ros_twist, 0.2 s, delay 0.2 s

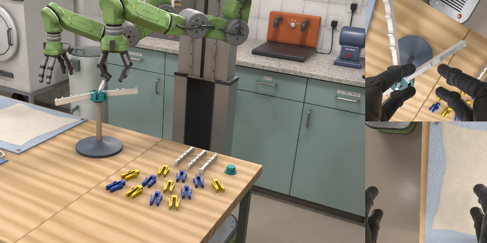R 346 -473 164, 0 0 -100, 100 7 0, 126, tips 18 -74 147, 18 74 147, -18 74 147, -18 -74 147. L 473 -85 264, 0 2 -100, -43 90 1, 29, tips 19 23 147, 18 -23 146, -18 -23 147, -18 22 147. Base. Camera 1740 828 741, -83 -42 -38, -47 88 5

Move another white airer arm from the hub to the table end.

right_twist: {linear: {x: 0.000, y: 0.000, z: 0.000}, angular: {x: 0.00, y: 0.00, z: 0.00}}
right_gripper: {position: 0.126}
right_thumb: {thumb_x: 0.000, thumb_y: 0.000, thumb_z: 0.000}
right_index: {index_x: 0.000, index_y: 0.000, index_z: 0.000}
right_middle: {middle_x: 0.000, middle_y: 0.000, middle_z: 0.000}
right_ring: {ring_x: 0.000, ring_y: 0.000, ring_z: 0.000}
left_twist: {linear: {x: -0.011, y: -0.098, z: -0.051}, angular: {x: -0.01, y: 0.02, z: 0.15}}
left_gripper: {position: 0.029}
left_thumb: {thumb_x: 0.000, thumb_y: 0.000, thumb_z: 0.000}
left_index: {index_x: 0.000, index_y: 0.000, index_z: 0.000}
left_middle: {middle_x: 0.000, middle_y: 0.000, middle_z: 0.000}
left_ring: {ring_x: 0.000, ring_y: 0.000, ring_z: 0.000}
cmd_vel: {linear: {x: 0.000, y: 0.000}, angular: {z: 0.00}}
